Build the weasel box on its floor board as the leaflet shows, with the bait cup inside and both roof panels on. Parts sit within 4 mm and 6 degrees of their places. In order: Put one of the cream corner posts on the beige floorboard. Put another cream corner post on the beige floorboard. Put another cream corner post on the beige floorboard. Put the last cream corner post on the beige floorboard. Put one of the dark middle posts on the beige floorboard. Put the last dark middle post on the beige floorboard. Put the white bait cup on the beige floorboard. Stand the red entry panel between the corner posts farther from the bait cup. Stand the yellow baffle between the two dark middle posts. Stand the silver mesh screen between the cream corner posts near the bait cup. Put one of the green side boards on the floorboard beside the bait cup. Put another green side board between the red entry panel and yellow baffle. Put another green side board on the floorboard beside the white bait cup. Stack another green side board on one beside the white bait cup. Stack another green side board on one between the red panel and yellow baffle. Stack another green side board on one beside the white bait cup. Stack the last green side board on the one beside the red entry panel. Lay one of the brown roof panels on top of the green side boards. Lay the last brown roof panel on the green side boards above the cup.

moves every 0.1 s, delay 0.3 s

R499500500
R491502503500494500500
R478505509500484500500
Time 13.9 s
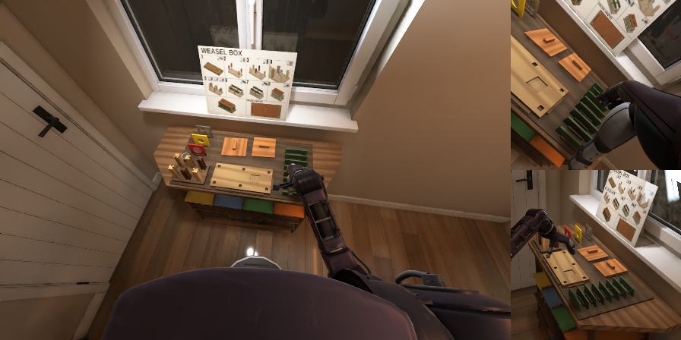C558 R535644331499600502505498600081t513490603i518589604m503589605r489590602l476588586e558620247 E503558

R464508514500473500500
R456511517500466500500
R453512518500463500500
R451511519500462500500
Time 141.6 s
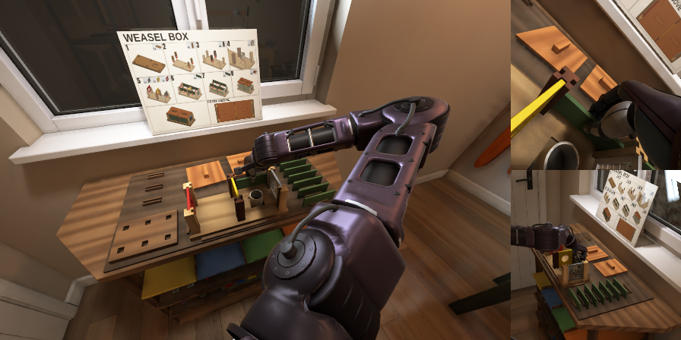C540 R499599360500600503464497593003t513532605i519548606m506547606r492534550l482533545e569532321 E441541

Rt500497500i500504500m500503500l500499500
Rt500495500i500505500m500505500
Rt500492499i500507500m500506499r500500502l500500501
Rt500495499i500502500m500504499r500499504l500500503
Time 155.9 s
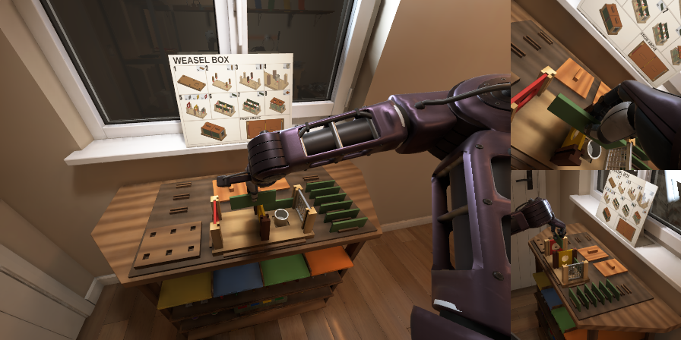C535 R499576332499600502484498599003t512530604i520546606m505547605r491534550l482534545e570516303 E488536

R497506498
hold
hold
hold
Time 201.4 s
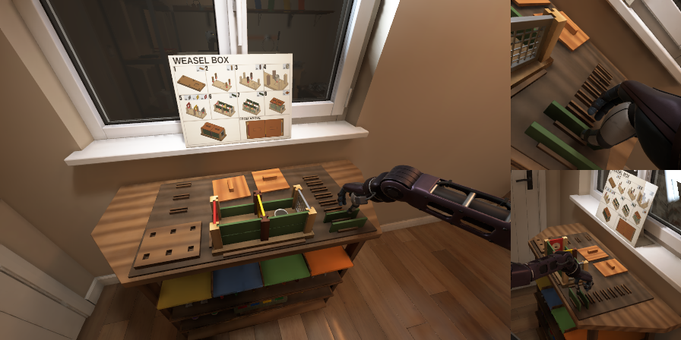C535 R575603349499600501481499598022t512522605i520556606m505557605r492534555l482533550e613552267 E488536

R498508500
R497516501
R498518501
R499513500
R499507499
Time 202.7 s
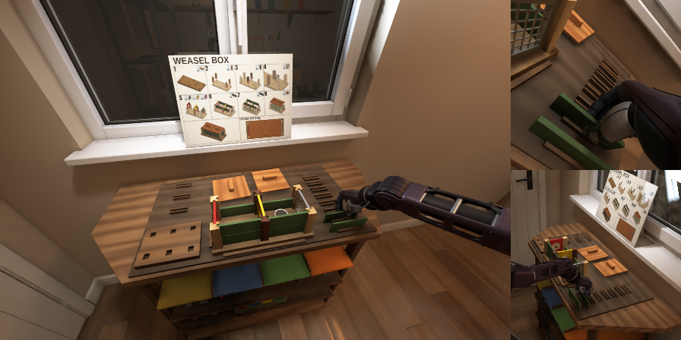C535 R575610349499600501481499598010t513528605i520550606m505552605r492534555l482533550e612552269 E488536

Rt500500499i499500499m500494499
Rt500507498i499496499m500498499
R499498500t501512497i499494498m500499498r500500498l501500499
R499489500i499495499l501500498
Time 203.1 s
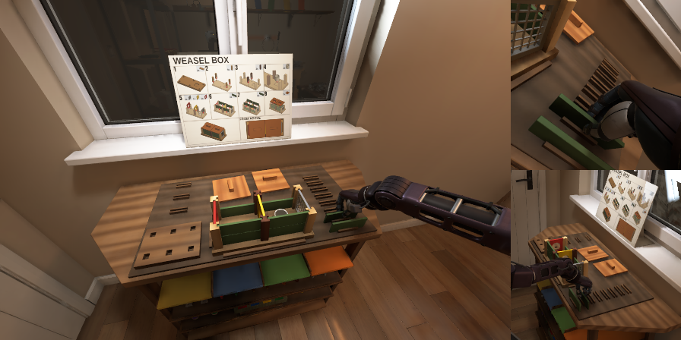C535 R575610349499600501481499598005t512530605i521547606m505547606r492534555l482533550e612552269 E488536

R499477500t501509497m500497498r500500498
R497465499r500500498l500500498
R494458499t501508498i499494498r500500498l500500498
R487453501
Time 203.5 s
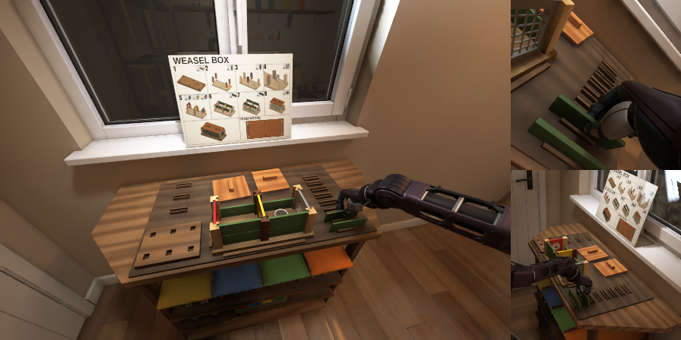C535 R575608349499600501481499598003t513532605i521547606m505548605r492534553l482533548e612552269 E488536

R478452504r500501498l500501498
R466458506
R457466508500501500500
R450478508
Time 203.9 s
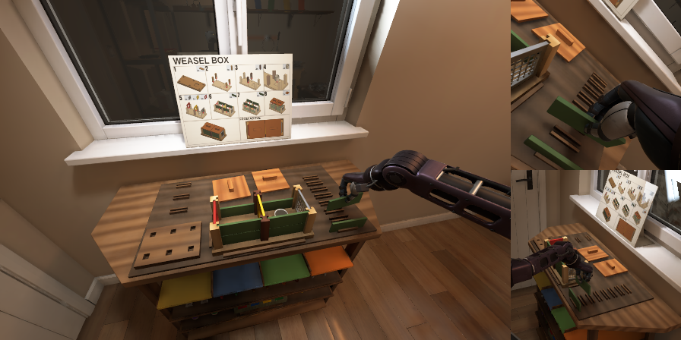C535 R572591349498600501481498598003t512531605i521546606m506548605r492534551l482533546e612550268 E488536

R446486507500501500500
R444492507501501500500
R444495507501501500500
R444498507
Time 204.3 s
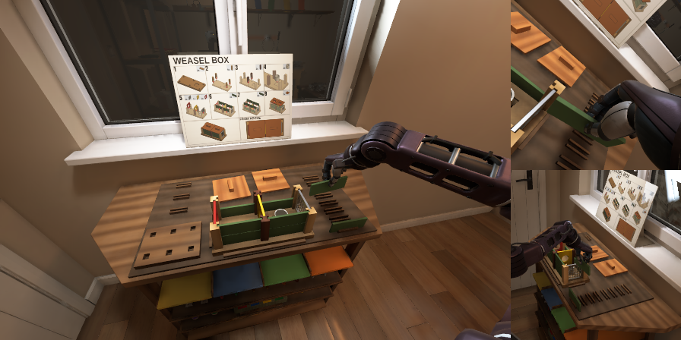C535 R554579352499600501482499598003t512531605i521546606m506548605r492535550l482534545e607542279 E488536

R445500506500501500500
R453504505
R465507504
R481507502501500501500
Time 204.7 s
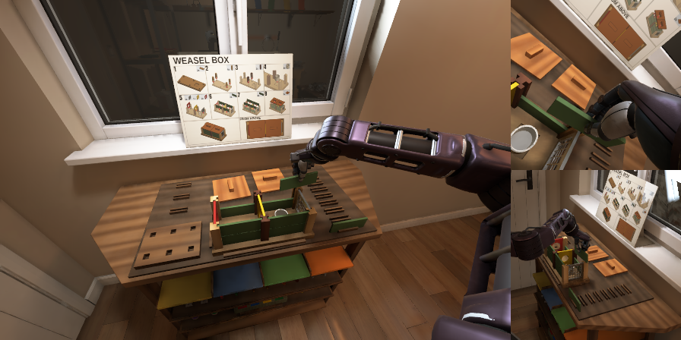C535 R532577355499600502483498599003t512531605i521546606m506548605r492535550l482534545e595534293 E488536

R493506500
hold
R500501499
hold
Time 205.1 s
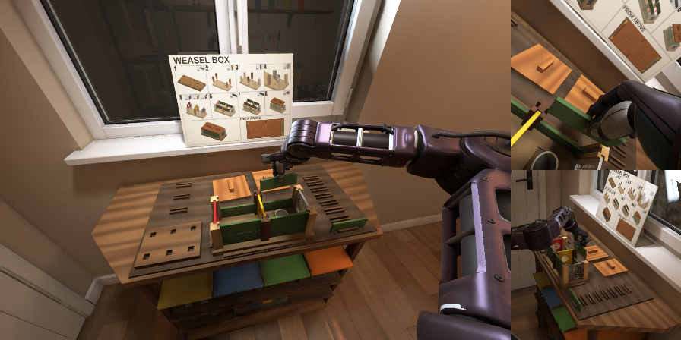C535 R520580357499600502484498599003t512531605i521546606m506548605r492535550l482534545e584532302 E488536

Rt503509498i498494498
hold
R500499499499502501500
R501500499498505503500
R502501499498506503500
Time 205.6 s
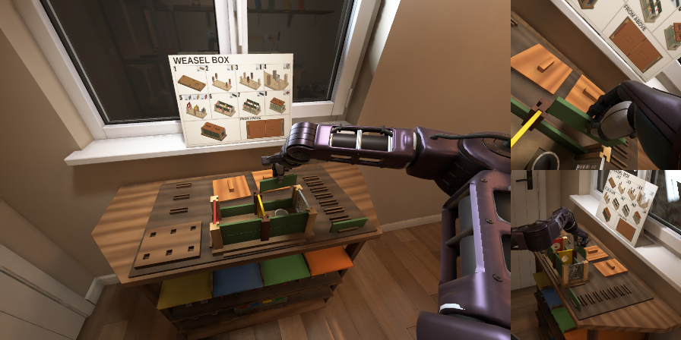C535 R520580357498600502484498599003t512531605i521546606m506548605r492535550l482534545e584533302 E488536

R501502499499504502500
hold
hold
R499500499
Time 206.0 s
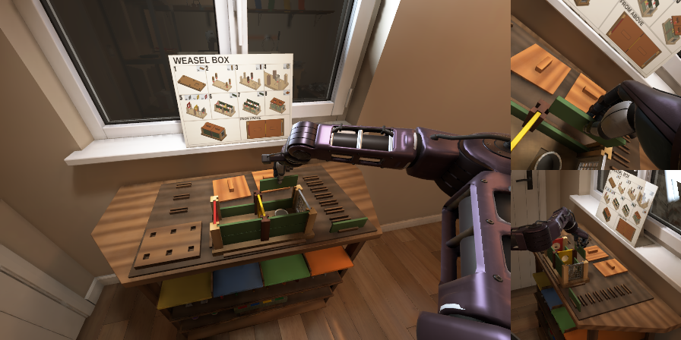C535 R521581357496600500489499599003t513531606i520546606m506548605r492535550l482534545e585533302 E488536

Rt502509497m500497499
hold
hold
R499500498499499501500
R499500498497498501500e502498498
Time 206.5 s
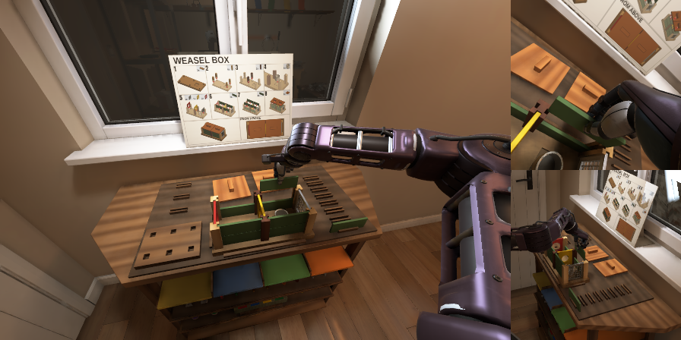C535 R521581357495600500490499600003t513532605i520546606m506548606r492535550l482534545e585533302 E488536

hold
R499501499499499500500
R499503499
R500503499
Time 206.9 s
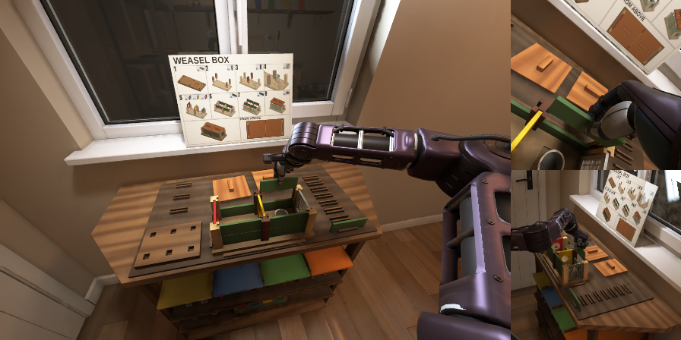C535 R521582356494600498489502599003t513532605i520546606m506548606r492535550l482534545e585533301 E488536

hold
hold
hold
R499496499501500499500
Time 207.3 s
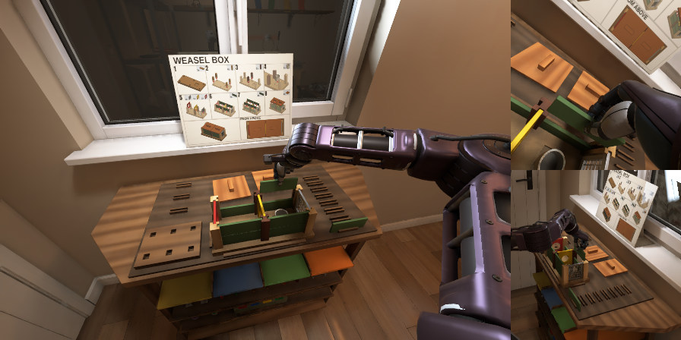C535 R521583356494600497488502599003t513532605i520546606m506548606r492535550l482534545e585533301 E488536

R499493499502501498500
R498494499
hold
hold
hold
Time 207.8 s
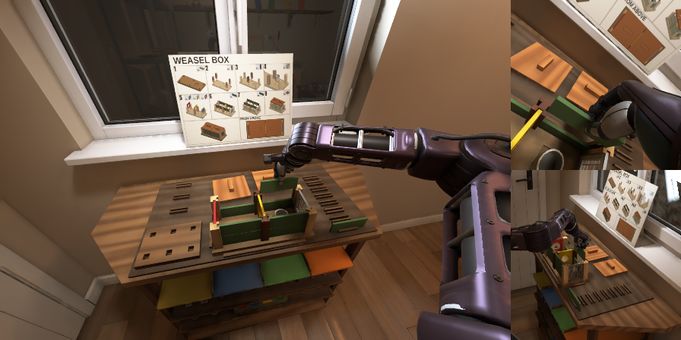C535 R521581356495600498489501599003t513532605i520546606m506548606r492535550l482534545e585533301 E488536

R500500499
R500501499501500500500
R500502499
R499503499
R499503499
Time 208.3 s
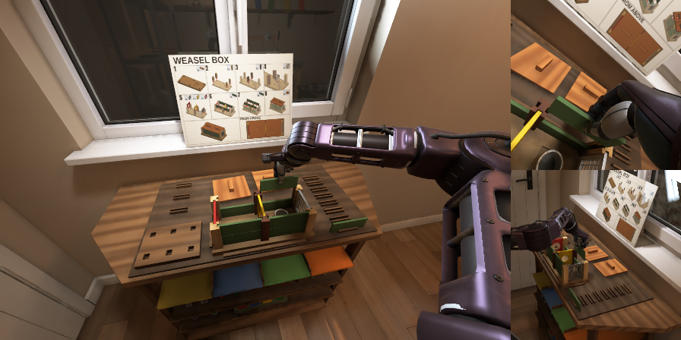C535 R521581356496600499489501599003t513532605i520546606m506548606r492535550l482534545e584532302 E488536

R499503499
hold
hold
hold
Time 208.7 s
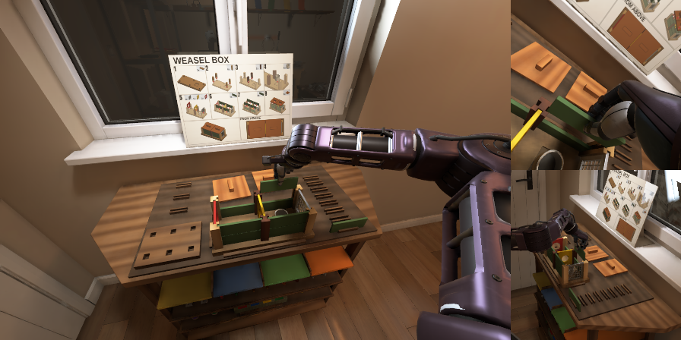C535 R521582356495600500489500599003t513532605i520546606m506548606r492535550l482534545e585533302 E488536

R499495499500501501500
R499492499500501502500
R499493499
hold
